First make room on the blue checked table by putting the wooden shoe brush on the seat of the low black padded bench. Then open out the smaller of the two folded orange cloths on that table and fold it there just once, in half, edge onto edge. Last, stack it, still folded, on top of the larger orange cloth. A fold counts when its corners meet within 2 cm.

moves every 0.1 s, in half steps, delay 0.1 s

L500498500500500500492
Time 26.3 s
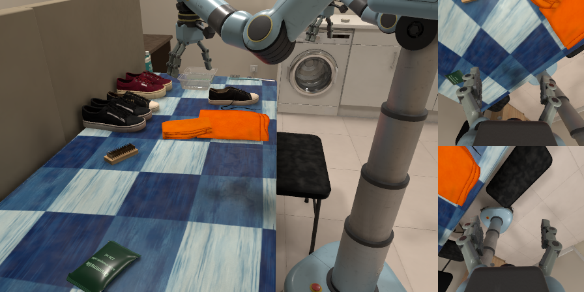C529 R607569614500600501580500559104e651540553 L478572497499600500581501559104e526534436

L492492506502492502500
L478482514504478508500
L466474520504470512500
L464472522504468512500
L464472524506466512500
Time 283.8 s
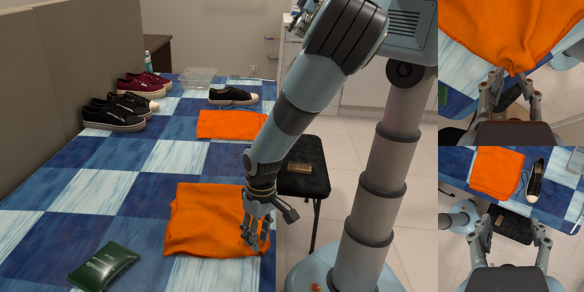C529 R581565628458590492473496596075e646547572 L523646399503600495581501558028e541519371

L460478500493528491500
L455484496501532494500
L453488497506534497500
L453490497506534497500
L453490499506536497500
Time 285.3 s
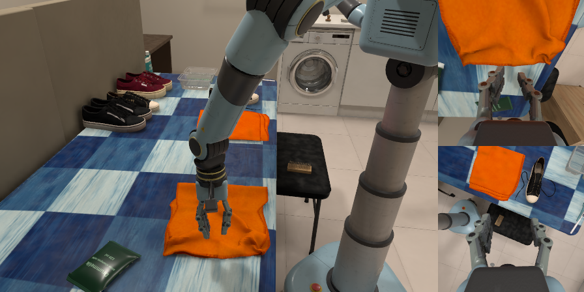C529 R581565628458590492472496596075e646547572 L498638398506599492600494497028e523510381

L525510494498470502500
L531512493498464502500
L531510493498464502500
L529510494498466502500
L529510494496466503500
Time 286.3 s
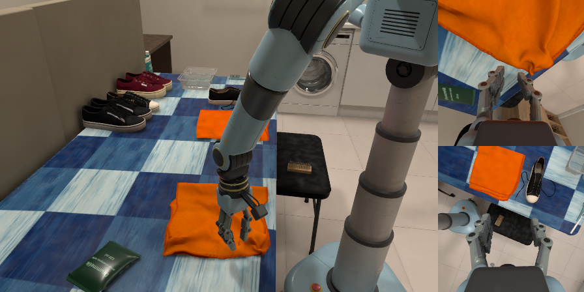C529 R581565628458590492472496596075e646547572 L511643396507599492586498551028e531514376

L529510494498466502500
L531510493498466502500
L531510493498464502500
L529510494499464504500
L527510494498468502500
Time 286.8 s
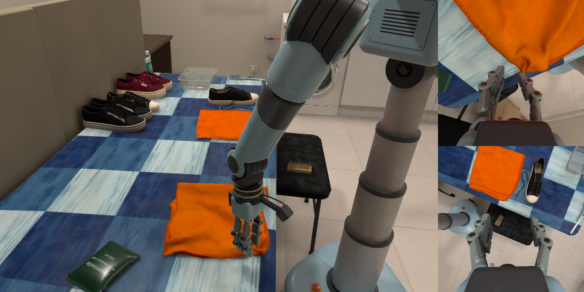C529 R581565628458590492472496596075e646547572 L519646394507599493565501576028e537517372

L518506497498480500500
L506502499
hold
hold
L510508499503500504500
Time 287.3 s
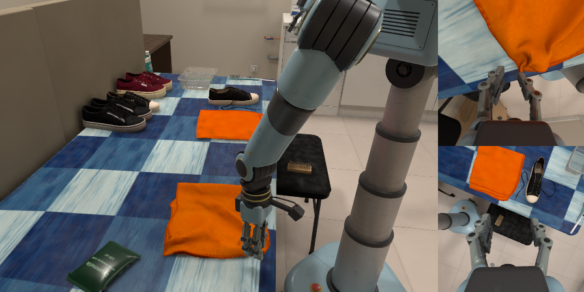C529 R581565628458590492472496596075e646547572 L523647393507599492553503585028e541518371

L516518498505500505500
L514524498507500505500
L506524499507500505500
L502524500507500507500
L502520500507500507500
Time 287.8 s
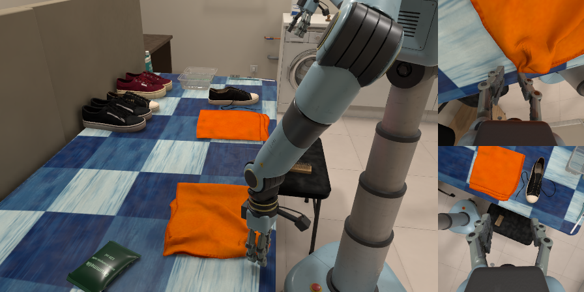C529 R581565628458590492472496596075e646547572 L525652393503600497552501585028e548523369

L502512498
hold
hold
hold
L500486500495500497500
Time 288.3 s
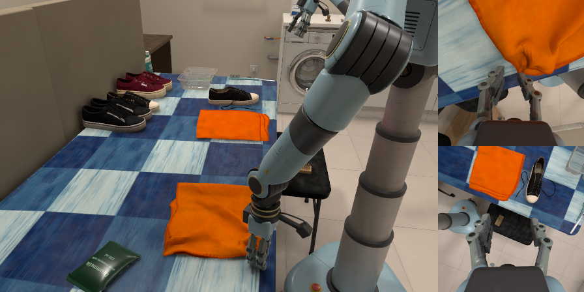C529 R581565628458590492472496596075e646547572 L525654393500600500552500585028e551526369

L500470500491500491500
L492464501488500490500
L486468502489500492500
L490480503
hold
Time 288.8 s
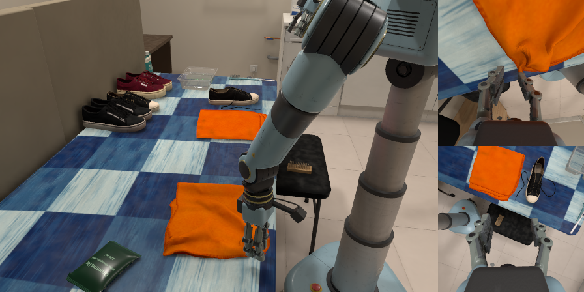C529 R581565628458590492473496596075e646547572 L523647393506599492553503585028e542519370

L500498500
hold
L499498504500500500522
L489488522500496500500
L476476546500492502500
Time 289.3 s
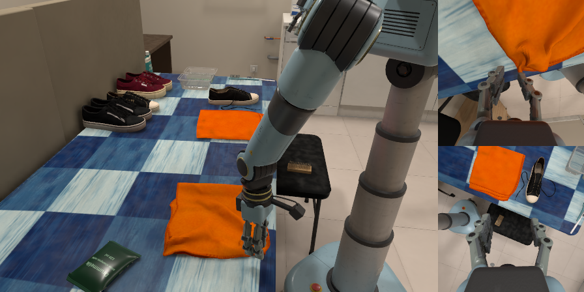C529 R581565628458590492472496596075e646547572 L523647394507599492552503585032e541518371

L463466568501490504500
L457460583501488504500
L458454589501486504500
L464450588499484504500
L470444587496484503500
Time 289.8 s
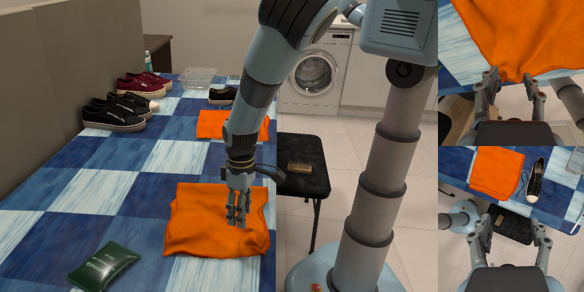C529 R581565628458590492473496596075e646547572 L513637414504600493542505590050e527512378

L478438586492484501500e441464553
L480436586492484503500e458476542
L482436585495484505500
L482436585499482506500
L486434583501482504500
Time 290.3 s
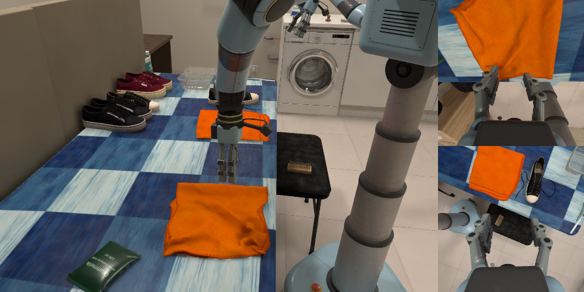C529 R581565628458590492473496596075e646547572 L507620437502599487528512595050e515506389

L493428578501484504500
L500420571499484504500
L507414564499484504500
L511414559500484502500
L511426551500486502500
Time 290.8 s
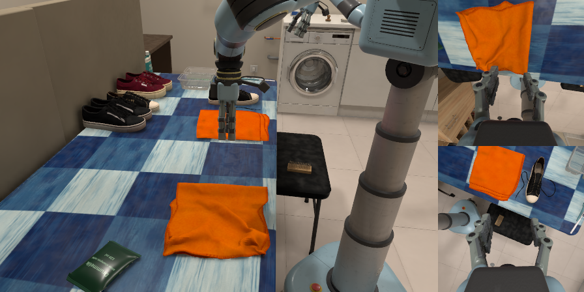C529 R581565628458590492473496596075e646547572 L506599456500599487512513598050e514509391

L510442539502490502500
L505468521
L501490508
hold
L502502500500500500500
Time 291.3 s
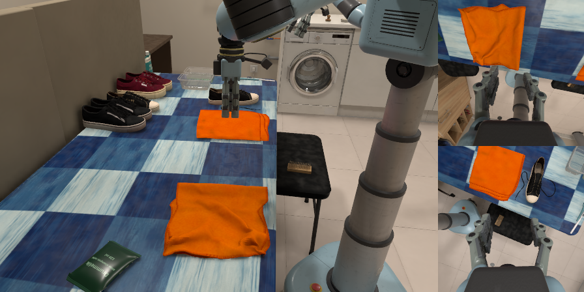C529 R581565628458590492472496596075e646547572 L507589463500599487505513599050e514514393

hold
hold
hold
R500504500 L500504500e502510500
R500514500e500514500 L500514500e500518500
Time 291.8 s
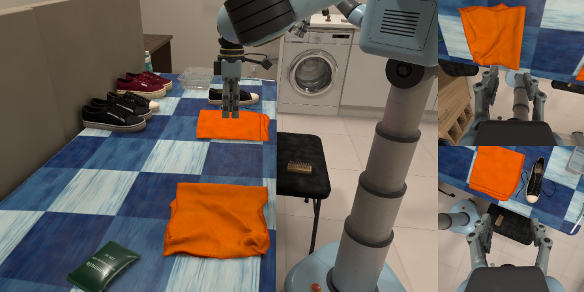C529 R581565628458590492473496596075e646547572 L507589463500599487505513599050e515515392

R500526500e500528500 L500526500e498526500
R500538500e500538500 L500536500e498534500
R500546500e500542500 L500546500e504552499
R502552498e502546498 L502554500e512572498
R502548498e502546500 L502548500e508560499
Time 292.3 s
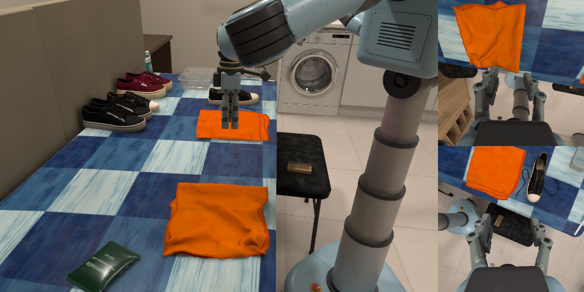C529 R581574628458590492472496596075e646554572 L507599463500599487505513599050e516524392

R502542500e500542500 L500542500e500542500
R500536500e498540502 L500536498e494528501
R500536500e498538502 L500536498e494526501
R500534500e498538502 L500534500e494528503
R502536500e498540502 L502536500e494528503
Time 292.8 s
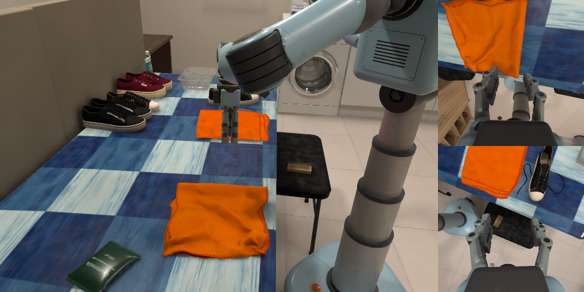C529 R581585628458590492472496596075e646566572 L507610462500599487505513599050e516536392

R502536500e498540502 L502536500e492526503
R500536500e498540502 L500536500e492524503
R500540500e498540502 L500540500e496532503
R500540498e498542502 L500540500e496532503
R500538498e498542502 L502538500e490522503
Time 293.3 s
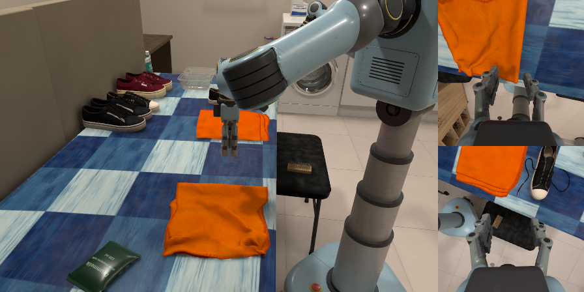C529 R581596628458590492472496596075e646576572 L507620463500599487505513599050e515543393

R500538500e498542502 L502538500e491524505
R500540500e498542502 L502540500e496536503
R502538500e500540502 L502538500500500498500e496534503
R502534500498500500500e499540504 L502536500e497534505
R502536500e499540504 L502538500498500500500e496538503
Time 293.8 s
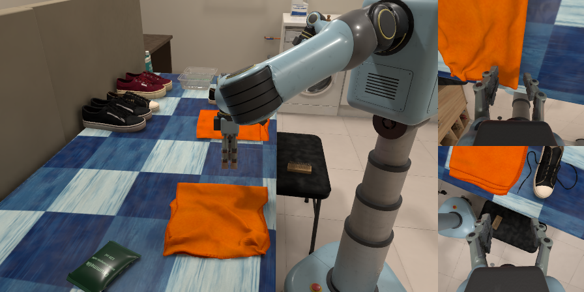C529 R581606628458590492472496596075e646587572 L508631463501599487506513599050e514551394

R500538500500500500500e498544502 L502542500498500500500e497540505
R500540500e498546502 L502546498498500498500e497540505
R500536500e496544503 L502542498e478494515
R500528500e497540505 L500532498e462450530
R500516500e499526504 L500518500e473462524
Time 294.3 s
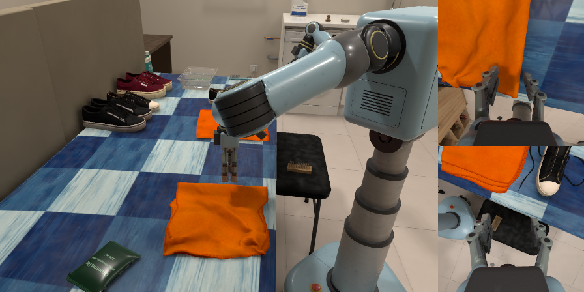C529 R581615628458590491472496596075e645599573 L508641462501599486506514599050e511558395

Re498510502 Le493492509
hold
hold
hold
hold
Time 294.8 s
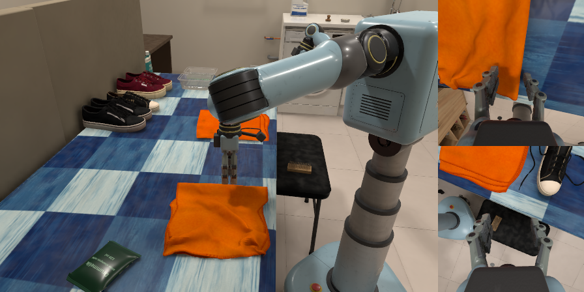C529 R581617628458590491472496596075e645602574 L508643462501599485506515599050e508553398

L490512501
L483522507
L483532510502500500500
L483536510506500501500
R502500502 L487540508512498502500
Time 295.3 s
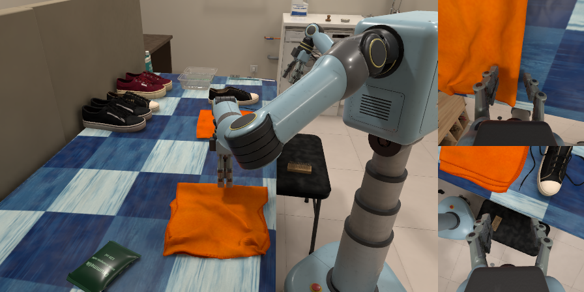C529 R581617628458590491472496596075e645602574 L505648464502599487506513599050e516575394

L493540505521498503500
L498534502521500503500
L502516502512500500500
L502504502
L500506502
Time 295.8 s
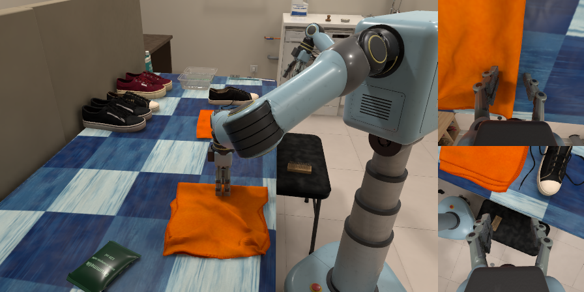C529 R581617628458590491472496596075e645602574 L503655465500600499505501600050e515568393

hold
hold
L500504502502500500460
L500504502502500500460
L500506500502500500460
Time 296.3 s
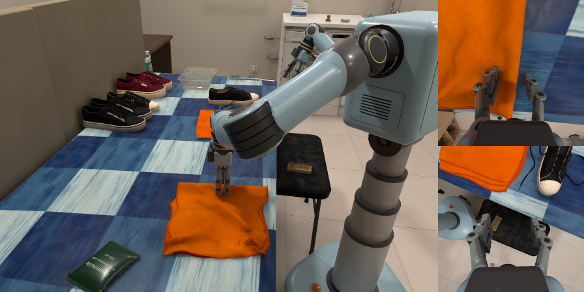C529 R581617628458590491472496596075e645602574 L503655465500600499505501600044e515569393

L500506500502500500462
hold
hold
hold
hold
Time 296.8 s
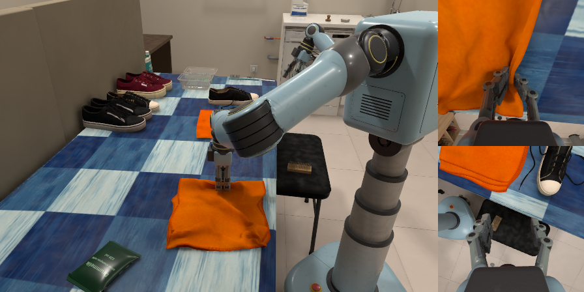C529 R582617628458590491472496596075e645602574 L503655465500600499505501600005e515568393

hold
hold
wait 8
L503488518
L505470538502500500500
L508454553
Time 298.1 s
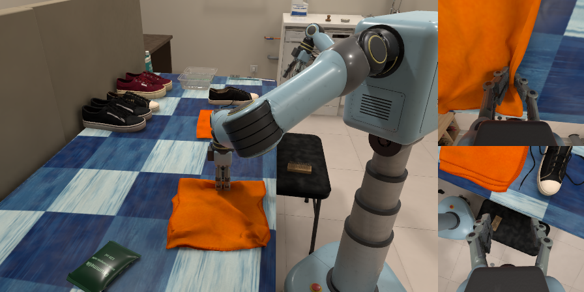C529 R581617628458590491473496596075e645602574 L503654466500600499505501600005e516570393

L507446560502500500500
L507446564506500499500
L508450568510500501500
L508452570512500500500
L508452570512500500500
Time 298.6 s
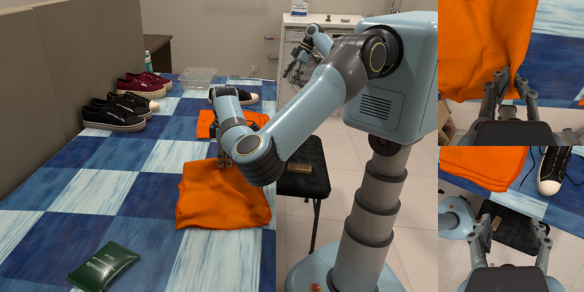C529 R581617628458590491472496596075e645602574 L505641482501600504505496600005e521591402

L506454572514500500500
L507458574516502500500
L507464578518500499500
L509470579520500497500
L510476581522500497500
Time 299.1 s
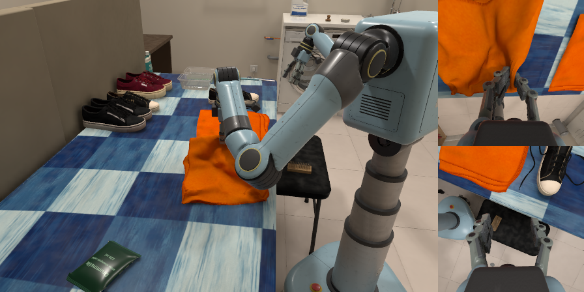C529 R581617628458590491473496596075e645602574 L506630501501598518505482598005e524608422

L508480584524500499500
L508484584522500497500
L508486582518500497500
L509488576516500498500
L507490566514500498500
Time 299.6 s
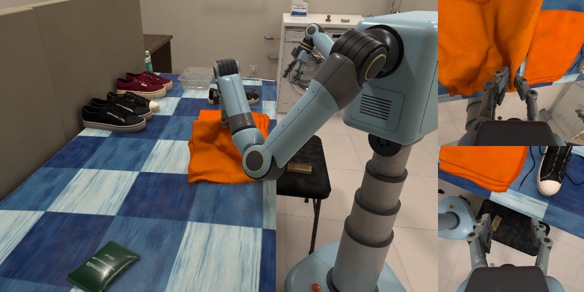C529 R581617628458590491473496596075e645602574 L508625521505594534504466594005e531617443

L505494538510500499500
L502496512
L500498500
hold
hold
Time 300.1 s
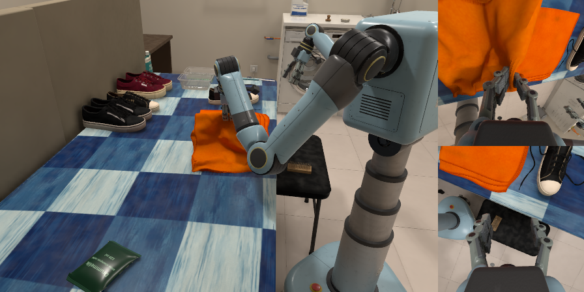C529 R581617628458590491472496596075e645602574 L509624532506591541503459591005e534619451

hold
hold
hold
hold
hold
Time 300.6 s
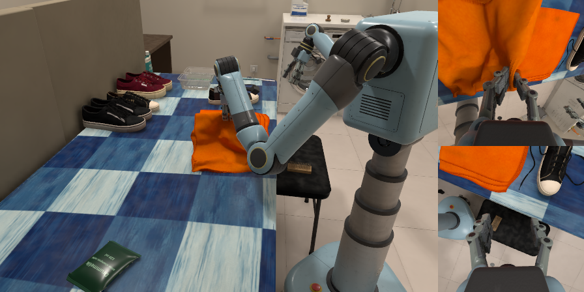C529 R581617628458590491472496596075e645602574 L509624532506591541503459591005e534619451

hold
hold
hold
hold
L504496526502500502500
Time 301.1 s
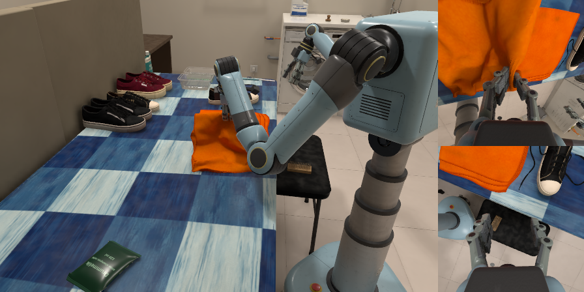C529 R581617628458590491472496596075e645602574 L509624532506591541503459591005e534619451

L505494552505500503500
L508492570507498505500
L508492572507498505500
L509494574503498508500
L509494574499498508500
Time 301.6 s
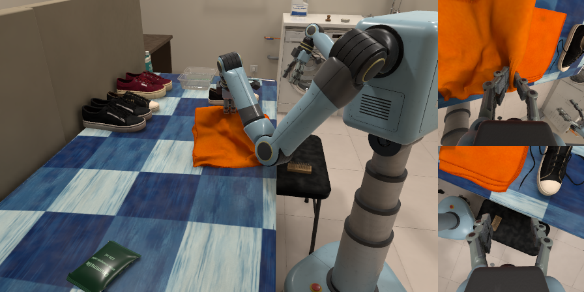C529 R581617628458590491473496596075e645602574 L510623546503590544504455589005e541620466

L509496574495498509500
L508496572491498509500
L508498572485498510500
L508500572481498509500
L508502570475498506500
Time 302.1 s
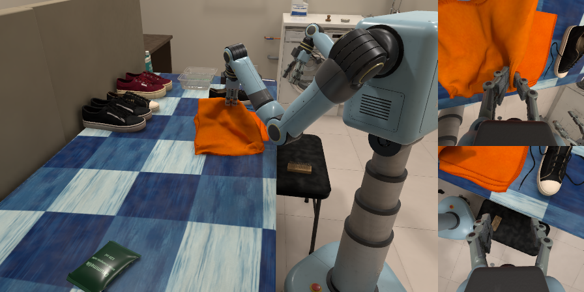C529 R581617628458590491473496596075e645602574 L512623566496593536506464593005e553615490

L508504570468498503500
L508506570466498501500
L508508568470498500500
L508512568477500497500
L506516568487500494500
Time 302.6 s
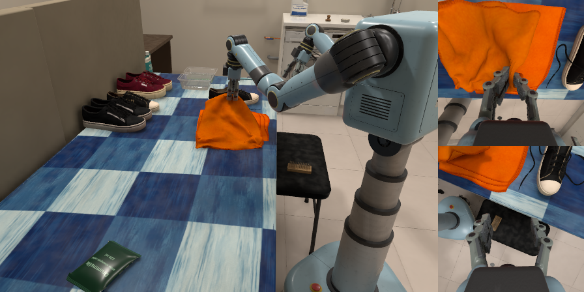C529 R581617628458590491473496596075e645602574 L514625584495599509505491600005e554595511

L506520568497500494500
L506524568508500499500
L507526564519500505500
L506524558525500508500
L503516536519500507500
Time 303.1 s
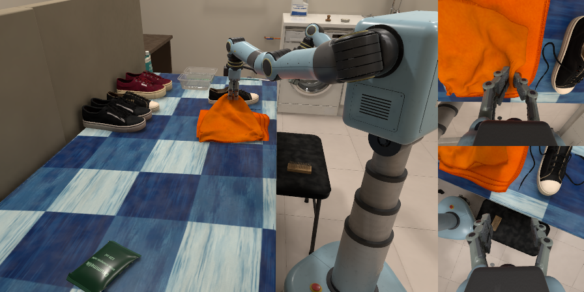C529 R581617628458590491473496596075e645602574 L515631600496599510505491599005e549572521

L500504514
hold
L500500500
hold
hold
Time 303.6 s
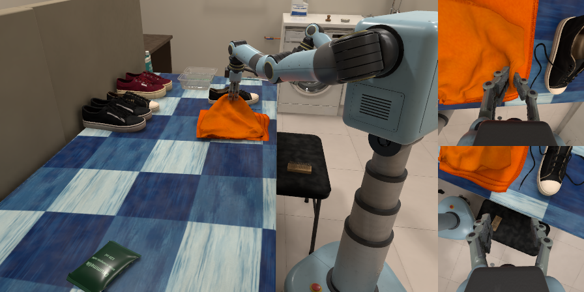C529 R581617628458590491472496596075e645602574 L515633605493598518506482598005e550574521

hold
L502508512506500501500
L503518522513498504500
L503528518511498506500
L501534508509500505500
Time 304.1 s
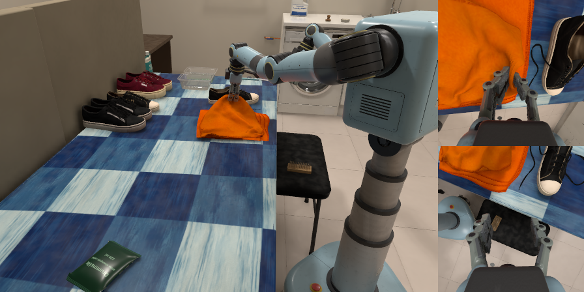C529 R581617628458590491473496596075e645602574 L515635607492597522506479598005e551575521

L501536504507500503500
L501538504508500503500
L502536512511500505500
L503534518515500504500
L501526524519500505500
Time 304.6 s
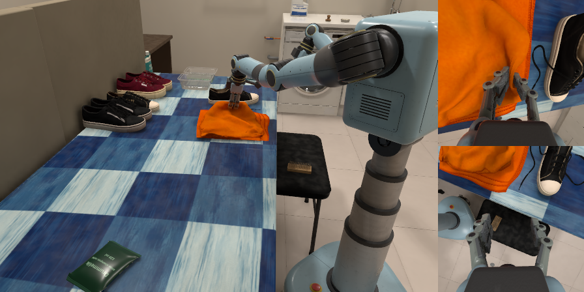C529 R581617628458590491472496596075e645602574 L516645609489595529506472596005e553580520

L502522526521500505500
L503514518515500504500
hold
hold
hold
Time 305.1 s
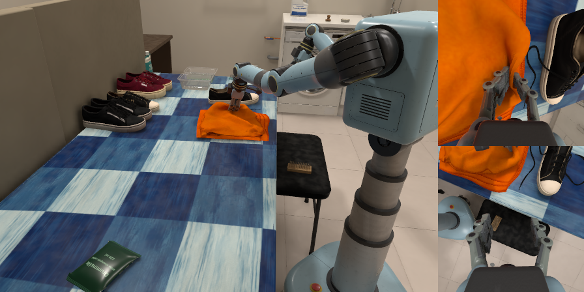C529 R581617628458590491472496596075e645602574 L516650614485590540508460592005e554584518

L500498500500500500540
L500498500500500500540
L500498500500500500540
L500500500500500500537
hold
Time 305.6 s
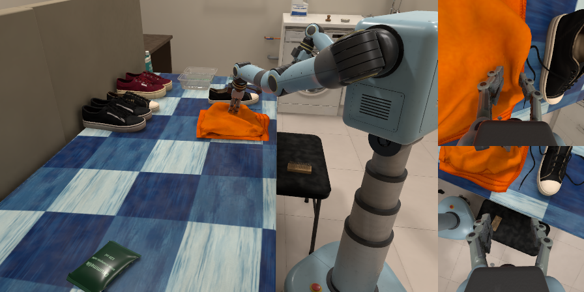C529 R581617628458590491472496596075e645602574 L516650614485590540508460591038e554584518

L502498498
hold
L502494498
L500486500
L500482500
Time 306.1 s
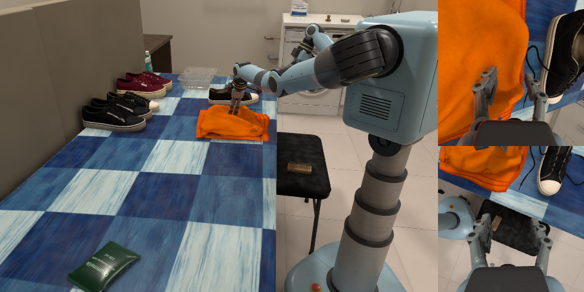C529 R581617628458590491472496596075e645602574 L516649614485590540508460592055e554585518

L500480498
L499474494494500499500
L500462488487500496500
L501442476481500493500
L502432461476502489500
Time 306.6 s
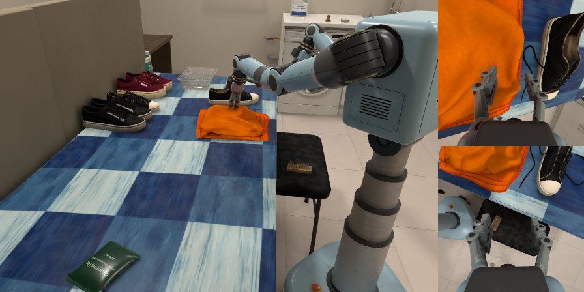C529 R581617628458590491472496596075e645602574 L516641612487593535507466594055e554583519

L507442449484502488500
L513462437496502486500
L518478427502502486500
L518478417506502485500
L523482410506502485500
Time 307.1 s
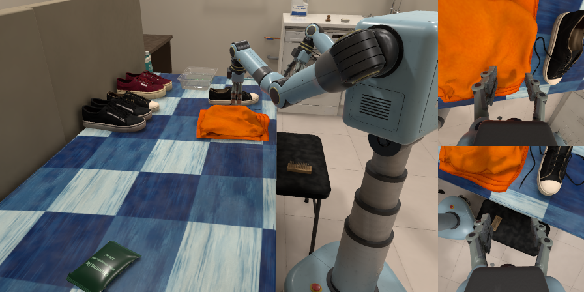C529 R581617628458590491472497596075e645602574 L519629597498596529505471596055e556593514

L526486403506504485500
L526488403506502487500
L525492405509500493500
L525498405510498501500
L527504405511498505500
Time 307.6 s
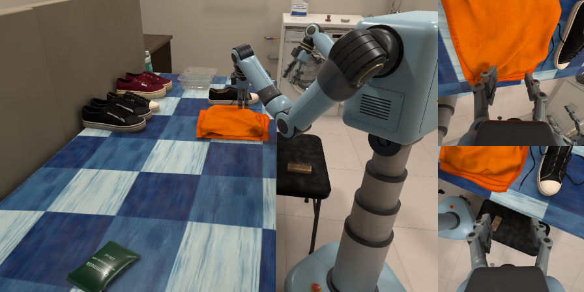C529 R581617628458590491472497596075e645602574 L525626572506592538503462593055e561612498

L527506405511498506500
L525508405513498506500
L523508410513498506500
L521506422511498506500
L516504443507498505500
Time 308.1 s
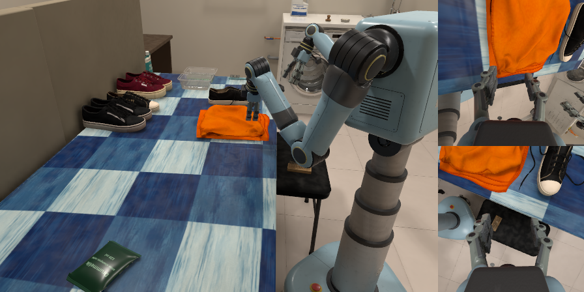C529 R581617628458590491472497596075e645602574 L531627550500588548503452588055e571626476

L510502470
hold
hold
hold
L501500522500512498491
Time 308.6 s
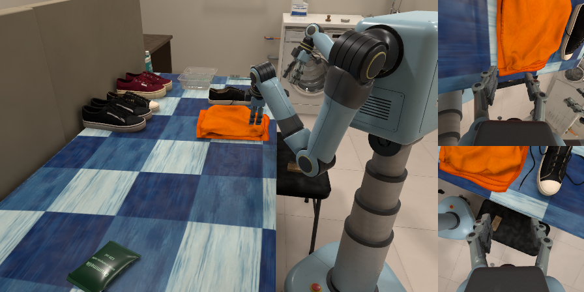C529 R581617628458590491472496596075e645602574 L534627543498586551504450586055e574629467

L501502548500524498500
L501504564498532498500
L504502568498534498500
L504500568500536498500
L504500568500536498500
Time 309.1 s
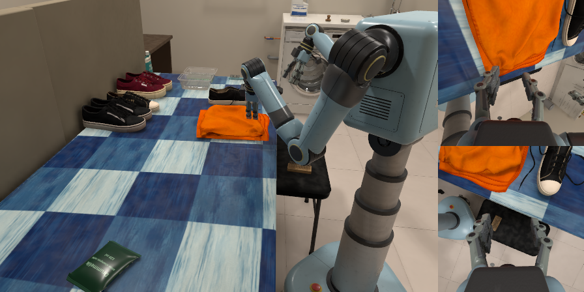C529 R581617628458590491473496596075e645602574 L534628557511587548523451584046e569625478

L504502568500536498500
L506502568498534498500
L505504566496532503500
L505506566495532507500
L507506564494532511500
